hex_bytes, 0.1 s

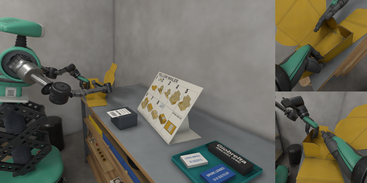R -328 399 1185, -59 76 28, -9 -41 91, 30, tips 55 104 74, 27 143 96, 5 153 102, -18 145 98, -42 124 82. L -436 408 1299, 0 100 0, -97 0 -26, 0, tips 20 -35 123, 21 -47 124, 5 -46 122, -12 -45 120, -27 -49 109. Base. Camera 1224, 1 29 96, 100 -4 0

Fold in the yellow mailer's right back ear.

7FE7E783280E7797BEB0D800800800800800800800800800800800800800800800800800800800800800FFF800800800800800800800800800800800800800800800800800800
